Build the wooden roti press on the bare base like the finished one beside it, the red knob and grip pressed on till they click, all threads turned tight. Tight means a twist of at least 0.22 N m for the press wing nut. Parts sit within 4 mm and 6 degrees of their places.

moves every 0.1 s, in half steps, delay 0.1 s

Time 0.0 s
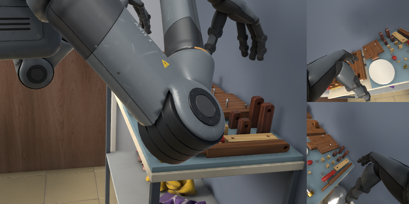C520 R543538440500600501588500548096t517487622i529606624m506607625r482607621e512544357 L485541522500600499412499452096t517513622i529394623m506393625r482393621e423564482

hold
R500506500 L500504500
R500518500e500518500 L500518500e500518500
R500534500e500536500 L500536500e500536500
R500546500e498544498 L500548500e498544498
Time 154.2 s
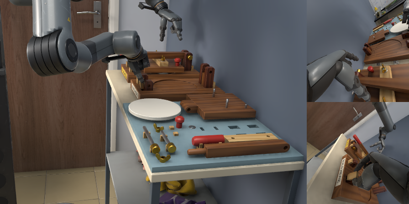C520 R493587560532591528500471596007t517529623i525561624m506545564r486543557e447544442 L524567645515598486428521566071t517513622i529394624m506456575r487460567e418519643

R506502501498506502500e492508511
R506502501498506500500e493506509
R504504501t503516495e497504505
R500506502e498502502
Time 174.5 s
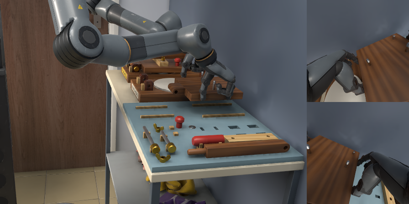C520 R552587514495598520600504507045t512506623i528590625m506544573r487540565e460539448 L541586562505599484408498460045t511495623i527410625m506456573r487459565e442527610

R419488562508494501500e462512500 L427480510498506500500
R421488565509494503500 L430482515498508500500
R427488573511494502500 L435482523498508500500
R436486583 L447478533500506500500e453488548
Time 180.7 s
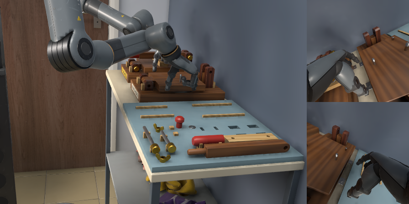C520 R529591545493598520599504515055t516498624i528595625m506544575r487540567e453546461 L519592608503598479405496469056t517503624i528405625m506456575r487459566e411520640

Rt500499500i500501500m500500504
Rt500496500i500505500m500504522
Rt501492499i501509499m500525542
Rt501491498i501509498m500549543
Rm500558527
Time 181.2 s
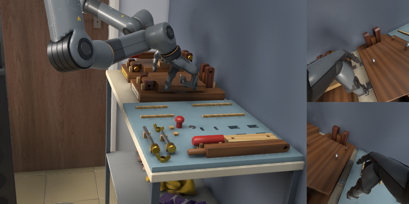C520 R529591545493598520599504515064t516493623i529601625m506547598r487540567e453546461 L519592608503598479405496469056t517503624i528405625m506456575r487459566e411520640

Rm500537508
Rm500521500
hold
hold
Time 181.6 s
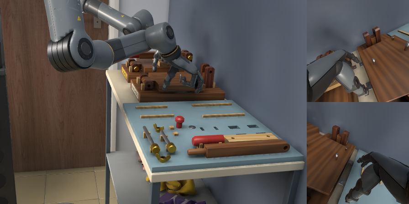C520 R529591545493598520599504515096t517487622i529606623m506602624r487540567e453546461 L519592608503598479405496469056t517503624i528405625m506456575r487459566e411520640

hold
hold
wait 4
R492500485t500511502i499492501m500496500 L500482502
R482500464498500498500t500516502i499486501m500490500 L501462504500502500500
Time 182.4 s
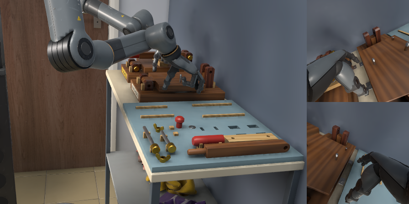C520 R529591545493598520599504515096t517488622i529606623m506607624r487540567e453546461 L518592608502598479405496469056t517503624i528405625m506456575r487459566e411520640

R472500442497498496500t500517502i499485501m500487501 L502440510502510498500e497460529
R464500425497498494500t500513500i499488500m500487500 L502428522503520493500e494444537
R455502410495498493500t500513500i499488500m500488500 L505432544504538489500
R452502404495498493500t500514500i499488500m500488500 L508444562506552487500
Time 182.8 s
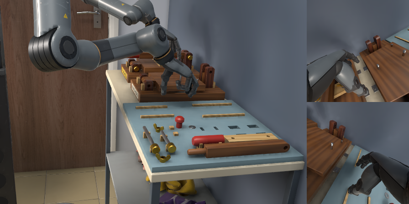C520 R523591531496598518599501516067t517506624i527588625m506592625r487540567e446544451 L519579612504598481402500479056t517503624i528405625m506456575r487459566e410513646

R457500410495498495500t500516500i499488500m500488500e441454426 L509462565508552487500
R461500421495498497500i499488500m500488500 L508476562506548487500
R468502426495498497500t500509500i499488500m500488500 L507484558506544487500
R472502428495498495500t500501500i500495500m500488500 L509486555506540487500
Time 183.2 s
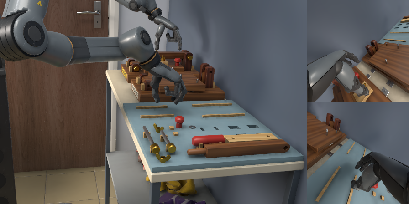C520 R513591513500599514598498517036t517523624i526573625m506578625r487540567e432535436 L521572626507598484402510517056t517503624i528405625m506456575r487459566e411496653

R474502429497498494500t500502500i500495500m500495500 L508488549506538489500
R476502429497498494500t500503500m500494500 L508486547506540489500e509524492
R478502412495498495500t500501500i500498500m500500499 L506486550508544489500e514540488
R481502396493498493500t500501500i500499500m500499500r500500499 L504486552506544489500
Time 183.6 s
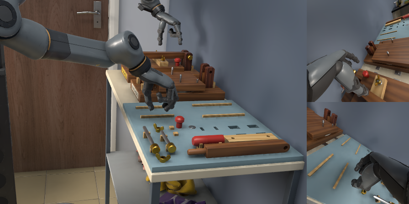C520 R508591497504599512598494519025t517526624i525567625m506568625r487540567e422524427 L523569637511598486412516545056t517503624i528405625m506456575r487459566e414492653

R484502387492498491500t500501500i500499500m500499500r500500499 L505488544504536489500
R488502387492498491500 L505494532505526491500
R491502394495498493500m500498500r500500501 L503496516503516495500
R493502408495498493500r500500501
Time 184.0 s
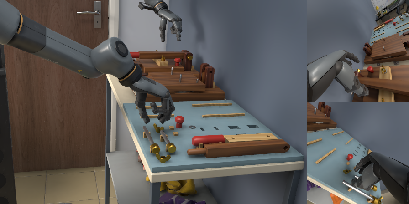C520 R505592473510599507597489522024t517526624i525566625m506567625r487540566e411510421 L524567645515598486427521565056t517503624i528405625m506456575r487459566e419498650

R495502430495498495500m500499500
R496500452
R498500476498500498500
hold
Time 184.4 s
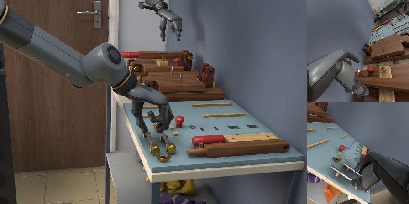C520 R504592459512599504596487524023t517527624i525566625m506566625r487540567e406503420 L524566646515598486428520567056t517503624i528405625m506456575r487459566e420498650

hold
hold
hold
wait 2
R500514500
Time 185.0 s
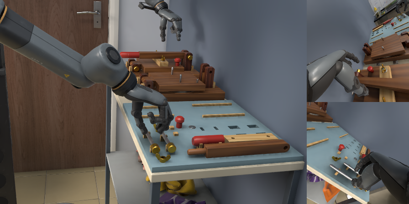C520 R504592459513599504596487523023t517527624i525566625m506566625r487540567e405503420 L524566646515598486428520566056t517503624i528405625m506456575r487459566e420498650

R500528500
R500532500
R500528502t499504500i500497500m500497500
R498522500t499506500i500495500m500495500
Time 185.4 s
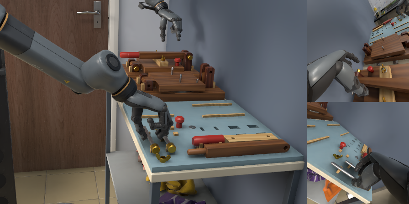C520 R504596459513599504596487523023t517527624i525566625m506566625r487540567e405507422 L524566646515598486428520566056t517503624i528405625m506456575r487459566e420498650

R500514500i499495500m500495500
R500508500t500506500i499494500m500495500
Rt500505500i499494500m500495500
Rt500505500i499494500m500495500
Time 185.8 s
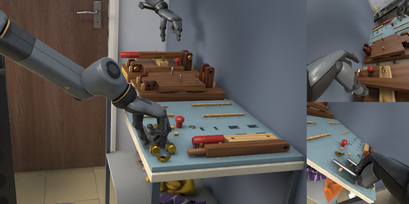C520 R504600459513599504596487523011t516533624i525560625m506561625r487540567e405510424 L524566646515598486428520566056t517503624i528405625m506456575r487459566e420498650

Rt500501500i500497500m500495500
Rt501507498i500496499m500498499
Rt502518493i499491496m500494496r500500498
Rt504528488i499486494m500489493r500500497
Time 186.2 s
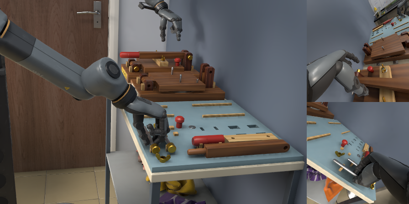C520 R504600459513599504596487523007t516534624i524557625m506557625r487540567e405510424 L524566646515598486428520566056t517503624i528405625m506456575r487459566e420498650

Rt504529487i499485493m500487493
R500494500r500500497
R500478500t504527488i499484493r500500497
R501462504
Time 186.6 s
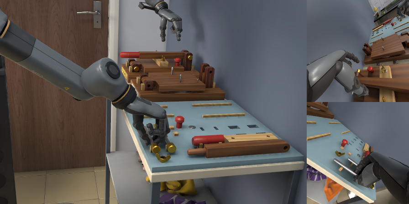C520 R504600459513599504596487523003t516537623i524557625m506557624r487540564e405510424 L524566645515598486428520566056t517503624i528405625m506456575r487459566e420498650

R501460534r500500497e508482487
R501468569e512504496
R504484599
R505498617r500501497
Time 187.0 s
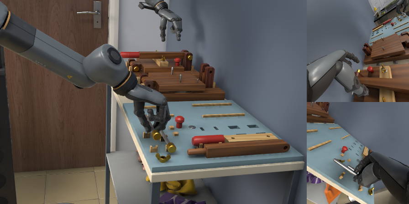C520 R504593466513599504596487523003t516537623i524557625m506557624r487540560e406507422 L524566645515598486428520566056t517503624i528405625m506456575r487459566e420498650

R506502623
R504502623
R504504623e531574552
R504506623502498500500r500501499e536572559
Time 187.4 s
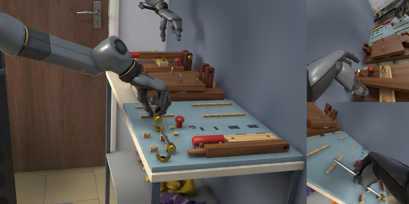C520 R505593491513599503596486523003t516537623i524557625m506557624r487541557e410523430 L524567646515598486428520566056t517503624i528405625m506456575r487459566e420498650

R504504625e533568568
R504504623e533564576
R502502613e533554576
R502502599
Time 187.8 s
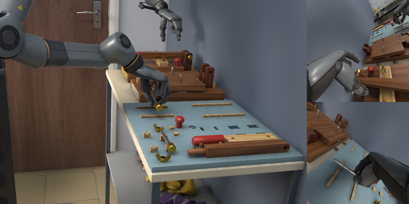C520 R507594518513599504596486523003t516537623i524557625m506557624r486542556e418538445 L524566646515598486428520566056t517503624i528405625m506456575r487459566e420498650

R500502575
R498500551
R496500525
R499498506
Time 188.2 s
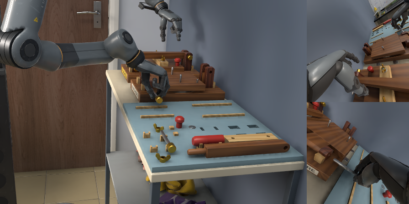C520 R507595535513599504596486523003t516537623i524557625m506557624r486542556e422545458 L524567646515598486428520566056t517503624i528405625m506456575r487459566e420498650

hold
hold
R500500500
hold
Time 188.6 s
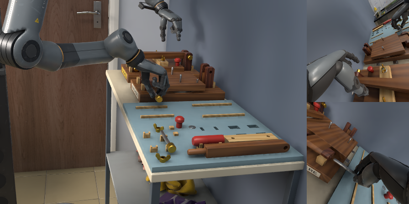C520 R507595536513599505596486523003t516537623i524557625m506557624r486542556e422545458 L524567646515598486428520566056t517503624i528405625m506456575r487459566e420498650

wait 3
R498500502498500500500
R499500506
R499500508
R499500506
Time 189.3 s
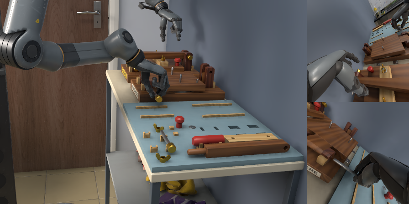C520 R507595537513599504596487523003t516537623i524557625m506557624r486542556e422545459 L524566646515598486428520566056t517503624i528405625m506456575r487459566e420498650

R497500509
R498498511
R498498511
R498498511
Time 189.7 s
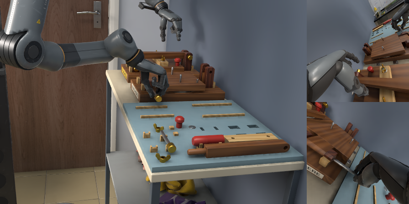C520 R506595539513599504596487523003t516537623i524557625m506557624r486542556e423546460 L524566646515598486428520566056t517503624i528405625m506456575r487459566e420498650

R497498509
R497498509
R495500509
R496500511
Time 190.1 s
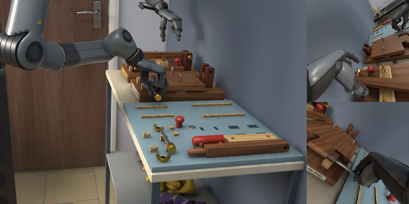C520 R506595541513599504596487523003t516537623i524557625m506557624r486542556e423546462 L524567646515598486428520566056t517503624i528405625m506456575r487459566e420498650

R498500511
R498498511
R498498511
R498498511
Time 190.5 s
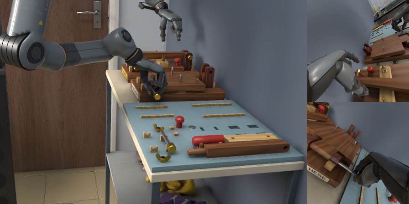C520 R505595543513599504596487523003t516537623i524557625m506557624r486542556e423547464 L524567646515598486428520566056t517503624i528405625m506456575r487459566e420498650

R497500509
R497500509e510502498
R498498511e517502495
R497498507e514502496
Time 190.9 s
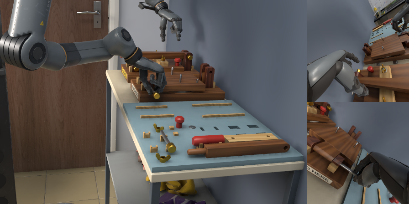C520 R505595545513599504596487523003t516537623i524557625m506557624r486542556e424547465 L524567646515598486428520566056t517503624i528405625m506456575r487459566e420498650

Rt505527488r500501500 L500500500
hold
hold
hold
R498500511e511502502
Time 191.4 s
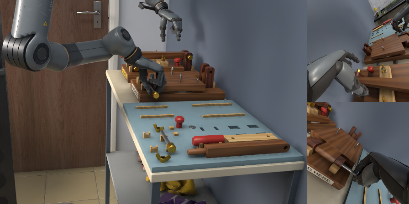C520 R504595546513599504596487523003t516537623i524557625m506557624r486543556e426548464 L524567646515598486428520566056t517503624i528405625m506456575r487459566e420498650

R495500521e519504505
R496498523500498498500e521504507
R494498523e519504507
R494498523500500500500e514504512
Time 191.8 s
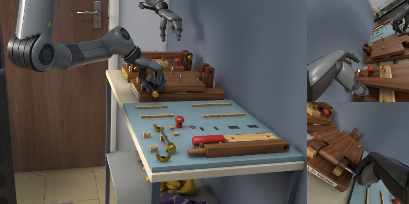C520 R504595550513599504596486523003t516537623i524557625m506557624r486543556e429548465 L524567646515598486428520566056t517503624i528405625m506456575r487459566e420498650

R493500521e509504517
R494498523e512504514
R494500523t504520492i499488495m500490495e516504512
R496500515t501507498i500496499m500497499e511502506
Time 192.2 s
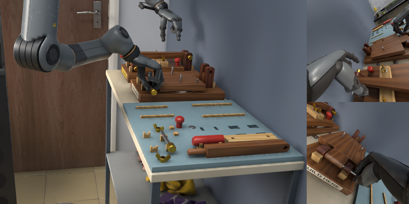C520 R502595554513599504596486523003t517537623i524557625m506557624r486543556e431549467 L524566646515598486428520566056t517503624i528405625m506456575r487459566e420498650

R499498504t499500500i500501500m500501500
Rt500499500i500501500m500502500
Rt500499500i500502500m500503500
Rt500498500i500502500m500503500
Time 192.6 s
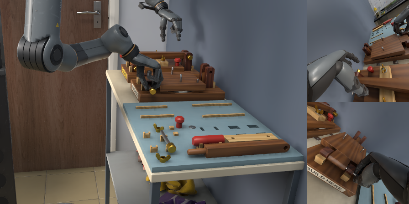C520 R502595556513599504596486523007t516535624i525559625m506557624r486543556e433549468 L524566645515598486428520566056t517503624i528405625m506456575r487459566e420498650

Rt500496499i500505499m500507500r500499502
Rm500508500r500499505
Rt501497500m500508501r500499505
Ri500501500m500508501r500499505
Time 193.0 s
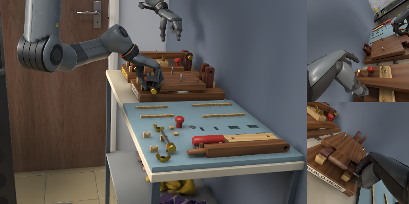C520 R502595556513599504596486523013t516532623i525563624m506561623r487542558e433549468 L524566646515598486428520566056t517503624i528405625m506456575r487459566e420498650

R502496502r500499505
R504484501m500507501r500499504
R504474497m500507502r500499503
R501470484m500504502r500499502
